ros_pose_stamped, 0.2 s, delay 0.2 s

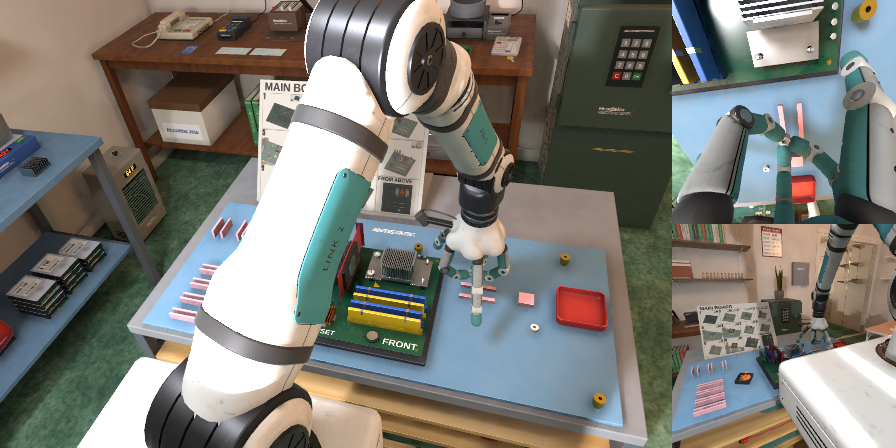R 568 -179 69, 2 2 -100, 48 -88 -1, 10, tips 0 -12 132, 94 -31 143, 8 11 132, -7 11 133, -102 -33 139. Base. Camera -115 -197 792, 70 28 -65, 29 -95 -10
pose: {position: {x: 0.5679, y: -0.1787, z: 0.0688}, orientation: {x: -0.969, y: -0.245, z: -0.010, w: 0.005}}
gripper: {position: 0.0096}
thumb: {thumb_x: 0.0000, thumb_y: -0.0118, thumb_z: 0.1324}
index: {index_x: 0.0940, index_y: -0.0305, index_z: 0.1426}
middle: {middle_x: 0.0079, middle_y: 0.0111, middle_z: 0.1324}
ring: {ring_x: -0.0075, ring_y: 0.0106, ring_z: 0.1327}
little: {little_x: -0.1020, little_y: -0.0329, little_z: 0.1386}
base: {forward: 0.0000, left: 0.0000, turn_left: 0.000}

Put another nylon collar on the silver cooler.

pose: {position: {x: 0.5903, y: -0.1272, z: 0.0886}, orientation: {x: -0.860, y: -0.510, z: -0.018, w: 0.015}}
gripper: {position: 0.0000}
thumb: {thumb_x: 0.0000, thumb_y: -0.0084, thumb_z: 0.1304}
index: {index_x: 0.0930, index_y: -0.0308, index_z: 0.1428}
middle: {middle_x: 0.0058, middle_y: 0.0083, middle_z: 0.1304}
ring: {ring_x: -0.0049, ring_y: 0.0077, ring_z: 0.1304}
little: {little_x: -0.1027, little_y: -0.0333, little_z: 0.1379}
